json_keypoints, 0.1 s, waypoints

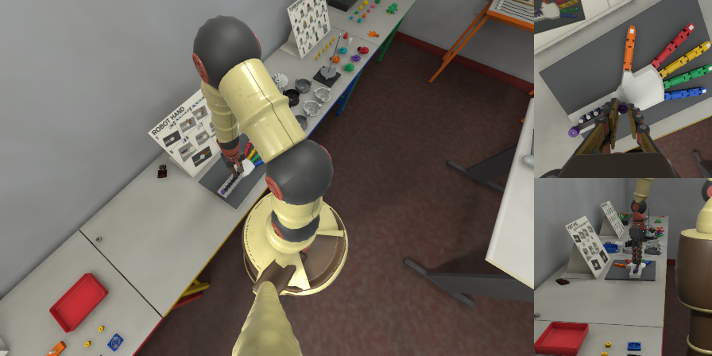R 400 -99 73, 0 0 -100, -35 -94 0, 19. Camera 14 144 971, 26 -31 -91, -77 -64 0
{"arm": {"points": [399.9, -98.8, 192.6, 407.0, -81.2, 72.6, 393.6, -117.4, 72.7]}}

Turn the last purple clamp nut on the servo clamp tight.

{"arm": {"points": [400.5, -98.1, 193.2, 408.5, -92.2, 73.2, 393.1, -104.9, 73.2]}}
